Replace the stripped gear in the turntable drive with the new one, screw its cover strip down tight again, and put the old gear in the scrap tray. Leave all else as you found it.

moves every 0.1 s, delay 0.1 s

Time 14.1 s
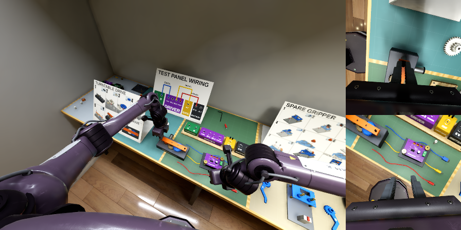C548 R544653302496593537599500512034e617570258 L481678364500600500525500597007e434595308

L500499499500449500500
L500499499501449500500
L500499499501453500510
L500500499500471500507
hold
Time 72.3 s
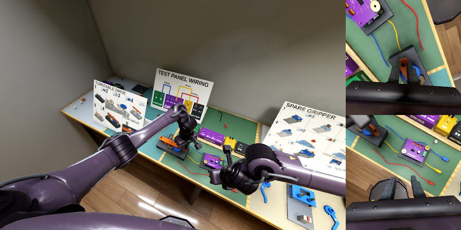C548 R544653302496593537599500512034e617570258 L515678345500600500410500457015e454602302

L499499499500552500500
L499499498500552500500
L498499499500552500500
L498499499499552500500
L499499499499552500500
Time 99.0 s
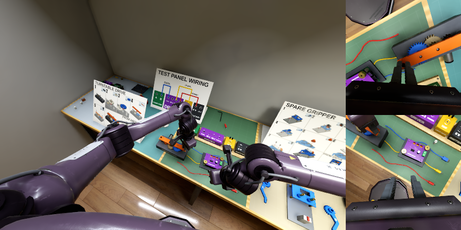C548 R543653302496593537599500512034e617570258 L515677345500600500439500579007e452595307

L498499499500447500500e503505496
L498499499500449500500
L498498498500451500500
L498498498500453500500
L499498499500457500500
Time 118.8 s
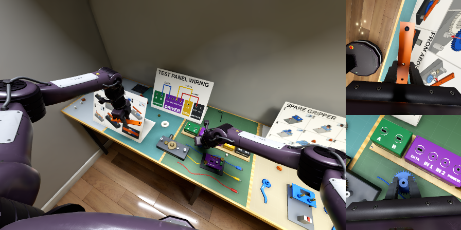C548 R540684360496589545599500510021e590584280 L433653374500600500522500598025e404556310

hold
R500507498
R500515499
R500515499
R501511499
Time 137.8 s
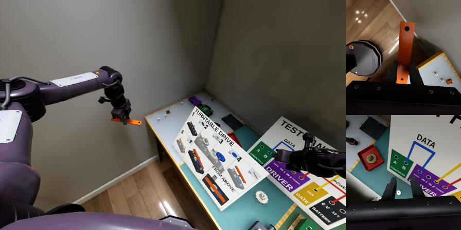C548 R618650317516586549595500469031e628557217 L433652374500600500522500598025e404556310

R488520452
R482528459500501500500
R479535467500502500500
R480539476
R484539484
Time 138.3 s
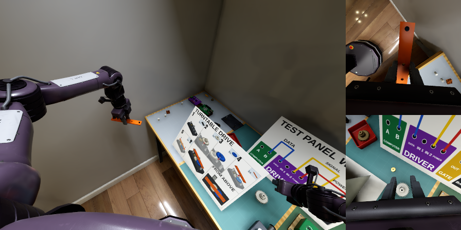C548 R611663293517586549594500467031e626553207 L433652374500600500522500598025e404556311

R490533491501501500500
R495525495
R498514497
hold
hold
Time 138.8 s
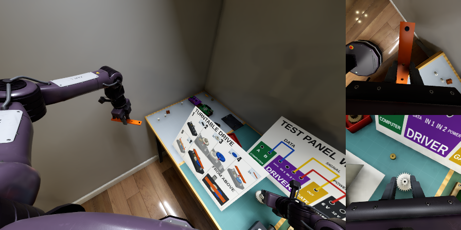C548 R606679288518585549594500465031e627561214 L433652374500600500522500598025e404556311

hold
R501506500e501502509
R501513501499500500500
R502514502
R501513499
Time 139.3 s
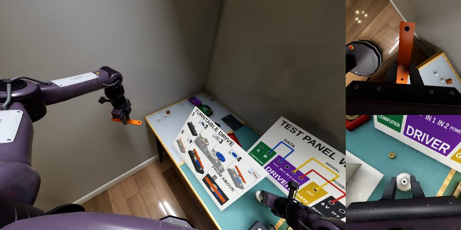C548 R607682289518586549594500465031e627563217 L433652374500600500522500598025e404556311

R500510499
R499507499
R500505499
R500504499
hold
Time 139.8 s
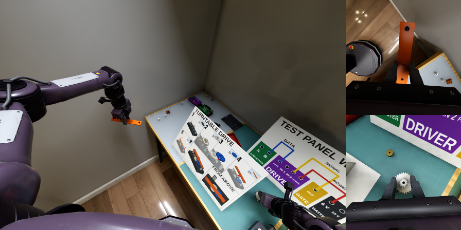C548 R607688289518586548594500465031e627566221 L433652374500600500522500598025e404556311

hold
R499499499500500500469
hold
hold
hold
hold
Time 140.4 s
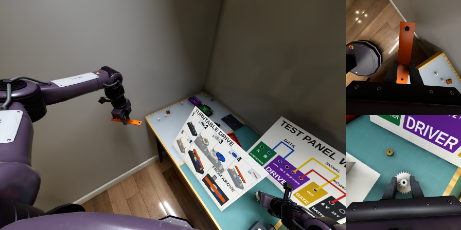C548 R607688289518586548594500465021e627566221 L433652374500600500522500598025e404556311

hold
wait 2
R500497499
R500494499
R500491499
R499489499
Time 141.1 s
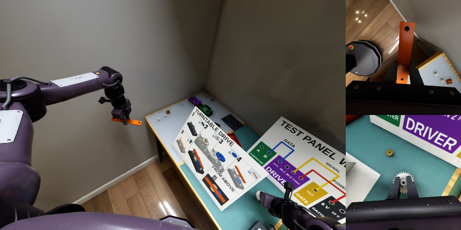C548 R607687289518586548594500465014e627565220 L433652374500600500522500598025e404556311

R500481499
R501472499
R504461499
R507452498
R514449496
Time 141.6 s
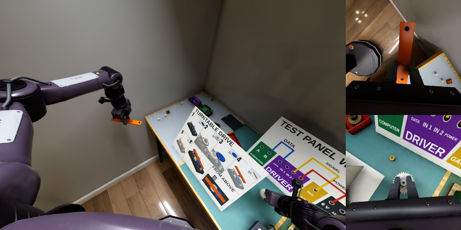C548 R608674289518586548594500465014e627558211 L433652374500600500522500598025e404556311

R521452494
R528462493
R533473493e489490474
R530489494
R521503495
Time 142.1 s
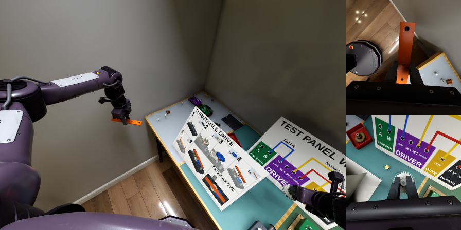C548 R621651286518586548594500466014e621545193 L433652374500600500522500598025e404556311

R511505497
hold
hold
hold
hold
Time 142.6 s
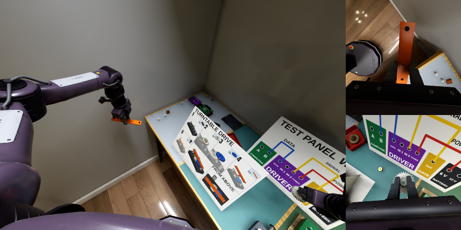C548 R627652285518586548594500466014e621545191 L433652374500600500522500598025e404556311

hold
hold
B499499499
B497498497
B496496496
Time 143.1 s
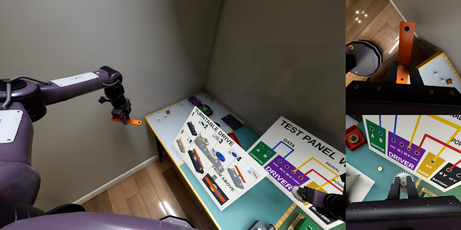C548 R627652285518586548594500465014e621545192 L433652374500600500522500598025e404556311

B495494495
B494494494
B493494493
B493494494
B495495495
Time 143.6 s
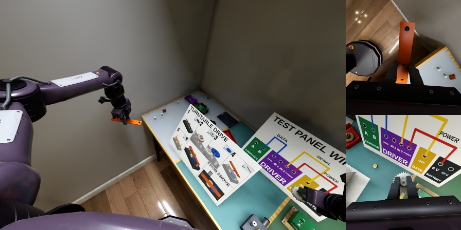C548 R627652285518586548594500465014e620545192 L433652374500600500522500598025e403556311

B497497496
B498498498
hold
hold
hold
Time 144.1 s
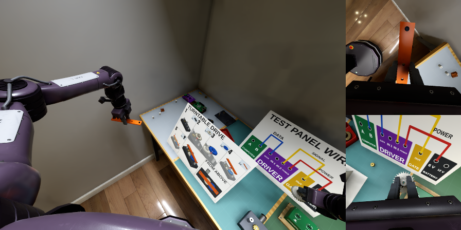C548 R627652285518586548594500465014e621545192 L433652374500600500522500598025e404556311

B499500499
B499499498
B499498498
B498498499
B498498499
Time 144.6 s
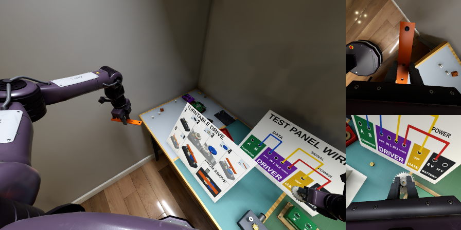C548 R627652285518586548594500465014e621545192 L433652374500600500522500598025e404556311

B498498498
B498498497
B497498497
B497498498
B497497498
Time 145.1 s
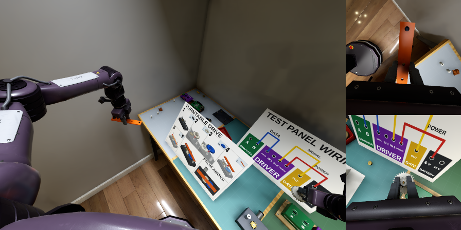C548 R627652285518586548594500465014e621545192 L433652374500600500522500598025e404556311

B497497497
B497497496
B497497496
B497497497
B497497497
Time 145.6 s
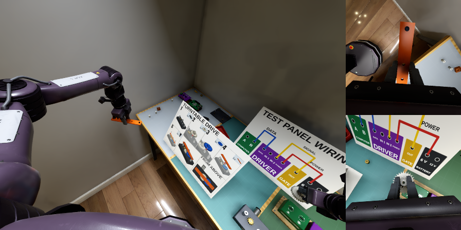C548 R627652285518586548594500465014e621545192 L433652374500600500522500598025e404556311

B496496496
B496496496
B496497497
B496497496
B496496496
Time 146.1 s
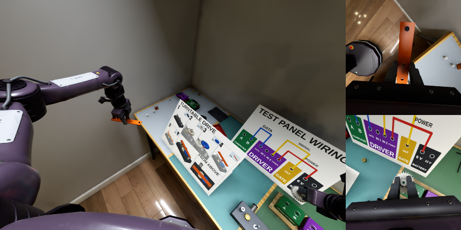C548 R627652285518586548594500465014e620545192 L433652374500600500522500598025e404556311

B496496496
B496496496
B496496496
B497497497
B497497497
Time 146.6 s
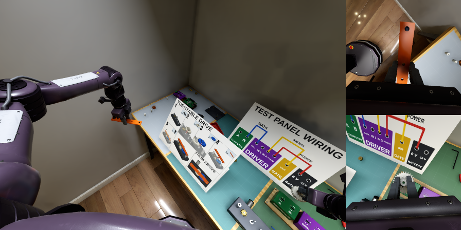C548 R627652285518586548594500465014e621545192 L433652374500600500522500598025e404556311

B496496496
B496496496
B497497496
B497497497
B497497497
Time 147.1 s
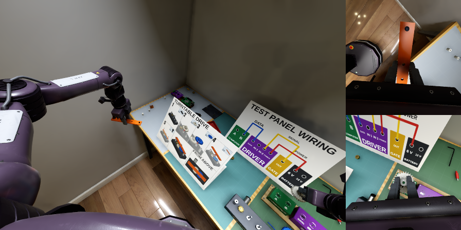C548 R627652285518586548594500465014e621545192 L433652374500600500522500598025e404556311

B497497497
B497498497
B497498498
B497498498
B498497498
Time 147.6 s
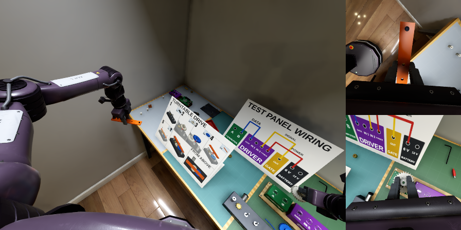C548 R627652285518586548594500465014e621545192 L433652374500600500522500598025e404556311

B498498498
B498498498
B499499498
B499499498
hold
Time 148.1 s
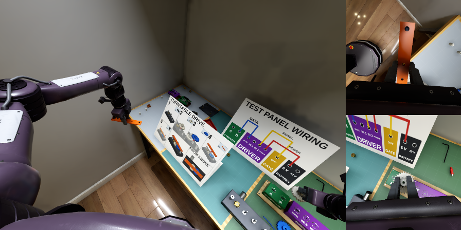C548 R627652285518586548594500465014e621545192 L433652374500600500522500598025e404556311

B499499500
hold
hold
B499499499
B498498497
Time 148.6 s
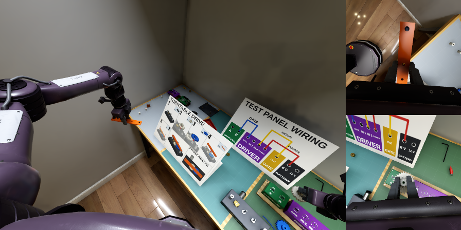C548 R627652285518586548594500465014e621545192 L433652374500600500522500598025e404556311

B496497496
B495495495
B494494494
B494494493
R500500499 B494494494
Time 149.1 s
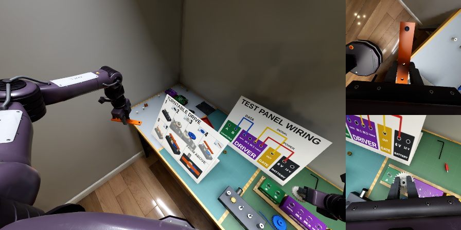C548 R627652285518586548594500465014e621545192 L433652374500600500522500598025e404556311

B495495495
B496497497
hold
hold
hold
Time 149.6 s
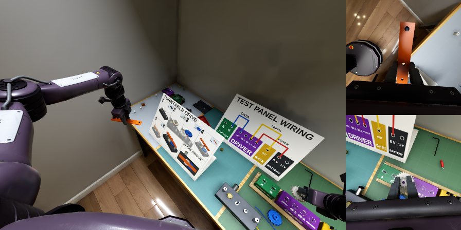C548 R627652285518586548594500465014e621545192 L433652375500600500522500598025e404556311

B500499499
hold
B499499499
B498499498
B498498498
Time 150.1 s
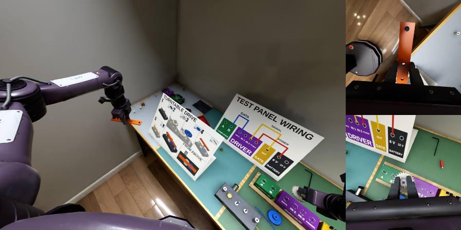C548 R627652285518586548594500465014e621545192 L433652374500600500522500598025e404556311

B498498498
B498498498
B497498498
B497497498
B497497497
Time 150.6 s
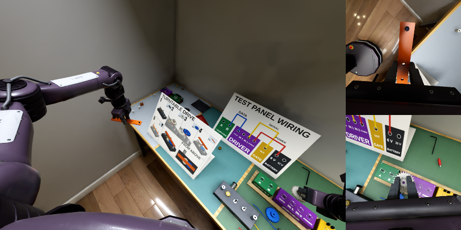C548 R627652285518586548594500465014e621545192 L433652374500600500522500598025e404556311

B498497497
B497498497
B497497497
B497497497
B497497497
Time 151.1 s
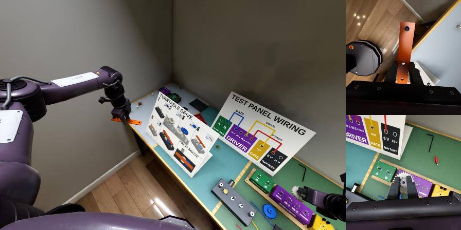C548 R627652285518586548594500465014e621545192 L433652374500600500522500598025e404556311

B496497496
B496496496
B496496496
B496496496
B496496496
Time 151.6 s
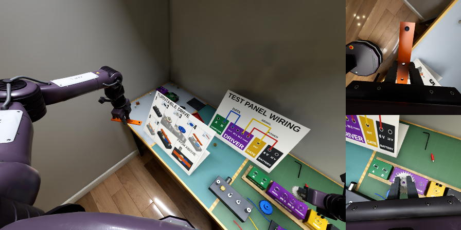C548 R627652285518586548594500465014e621545192 L433652374500600500522500598025e404556311

B496497496
B496497496
B496496496
B497496497
B497497497
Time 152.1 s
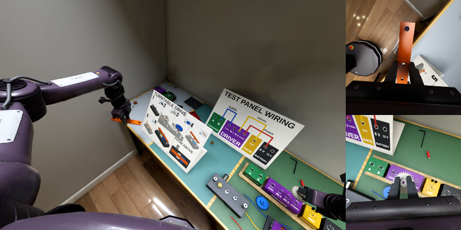C548 R627652285518586548594500465014e621545192 L433652374500600500522500598025e404556311

B496497496
B496496496
B496496496
B497497497
B497497497
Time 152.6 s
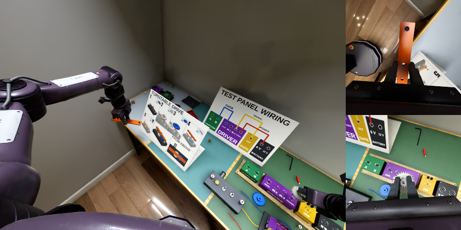C548 R627652285518586548594500465014e621545192 L433652374500600500522500598025e404556311

B497497497
B497497497
B497497497
B497498497
B498498498
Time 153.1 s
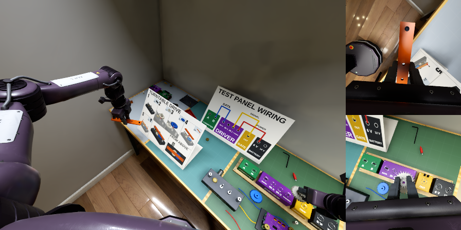C548 R627652285518586548594500465014e621545192 L433652374500600500522500598025e404556311

B498498498
B498498498
B498498498
hold
B499499499
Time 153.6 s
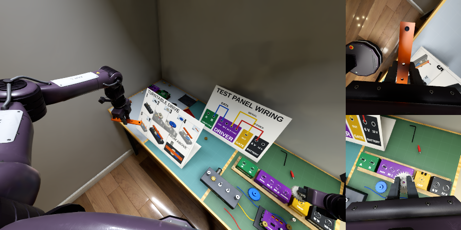C548 R627652285518586548594500465014e621545192 L433652374500600500522500598025e404556311

hold
B499499499
hold
hold
B499499499
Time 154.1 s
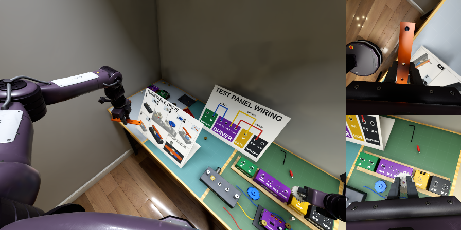C548 R627652285518586548594500465014e621545192 L433652374500600500522500598025e404556311

B498498498
B496496496
B494495494
B493494493
B494494494
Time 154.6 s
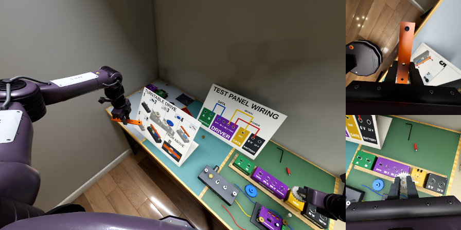C548 R627652285518586548594500465014e621545192 L433652374500600500522500598025e404556311

B494494495
B495495495
B497497496
hold
hold
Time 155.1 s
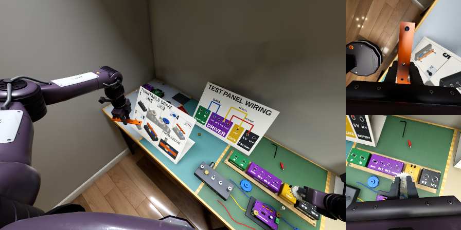C548 R627652285518586548594500465014e620545192 L433652375500600500522500598025e404556311

B499500500
hold
B499499499
hold
B499498498
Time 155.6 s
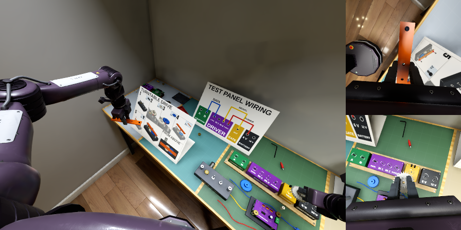C548 R627652285518586548594500465014e621545192 L433652374500600500522500598025e404556311

B498498498
B498498498
B498498498
B498498498
B497498498
